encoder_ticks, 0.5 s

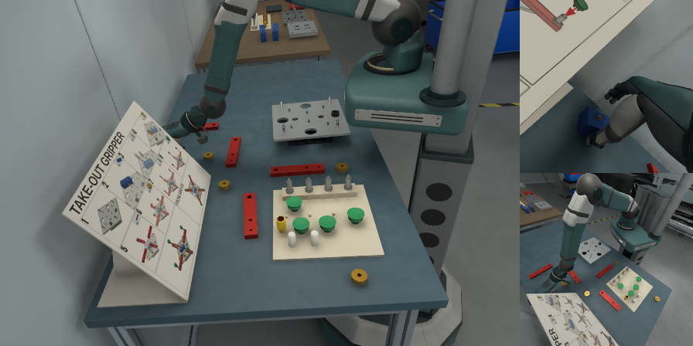R joints -19 60 98 -35 -3, 679 228 36, 34 8 -94, 87 35 35, 80, tips 15 -1 124, 21 94 125, 4 94 125. Torso joints 708. Base. Camera -3 969 642, 36 -72 -59, -92 -37 -11
1831,2734,3159,1645,2008,80,15,-1,124,21,94,125,4,94,125,708,0,0,2048

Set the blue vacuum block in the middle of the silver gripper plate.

1832,2719,3102,1841,1843,80,15,-1,124,21,95,125,4,93,125,708,0,0,2048
